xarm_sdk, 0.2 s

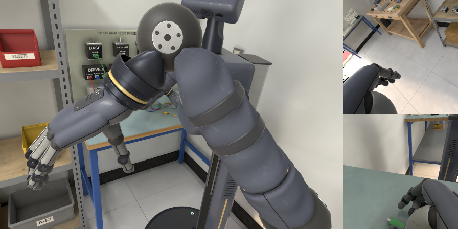R -51 -580 31, -61 -27 -75, -41 91 0, 19, tips 15 23 125, 15 71 126, 6 44 74, -10 41 66, -22 39 60. L 389 470 432, 0 0 -100, -100 0 0, 96, tips 15 12 123, 21 -106 124, 4 -106 125, -13 -107 122, -28 -104 102. Base. Camera 331 745 666, -19 -87 -46, -98 17 9
right.set_servo_cartesian([-51.1, -579.8, 31.3, -179.9, -41.7, -155.8])
right.set_gripper_position(169)
right.move_thumb(14.6, 23.2, 124.7)
right.move_index(15.1, 70.8, 125.7)
right.move_middle(5.8, 43.9, 74.0)
right.move_ring(-10.2, 40.6, 66.4)
right.move_little(-21.6, 38.9, 59.8)
left.set_servo_cartesian([389.3, 470.1, 431.5, -179.9, -0.2, -90.0])
left.set_gripper_position(850)
left.move_thumb(15.0, 12.0, 123.1)
left.move_index(21.1, -105.6, 124.2)
left.move_middle(3.9, -106.2, 125.3)
left.move_ring(-12.6, -106.9, 121.5)
left.move_little(-28.1, -104.4, 102.2)
base.move(0.0, 0.0, 0.0)

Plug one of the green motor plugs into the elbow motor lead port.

right.set_servo_cartesian([-36.4, -591.5, 43.7, -179.9, -41.7, -155.8])
right.set_gripper_position(172)
right.move_thumb(14.8, 23.3, 124.7)
right.move_index(15.1, 71.4, 125.4)
right.move_middle(5.7, 44.0, 74.2)
right.move_ring(-10.3, 40.6, 66.5)
right.move_little(-20.9, 38.9, 59.2)
left.set_servo_cartesian([389.4, 470.0, 431.6, -179.9, -0.2, -90.0])
base.move(-0.1, 0.0, 0.0)
